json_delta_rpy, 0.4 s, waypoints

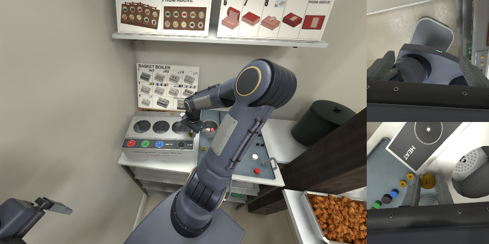R 292 -412 172, 0 0 -100, 100 -1 0, 25. L 251 157 381, 0 0 -100, 34 -94 0, 110. Base. Head -47 48. Camera 25 -58 765, 46 -49 -74, -73 -68 0

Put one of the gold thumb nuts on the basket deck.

{"right": {"position": {"x": 0.5, "y": 0.3, "z": -10.6}, "rotation": {"roll": -0.3, "pitch": -0.3, "yaw": 0.0}, "grip": 0.00}, "left": {"position": {"x": 0.1, "y": -0.1, "z": 0.0}}}
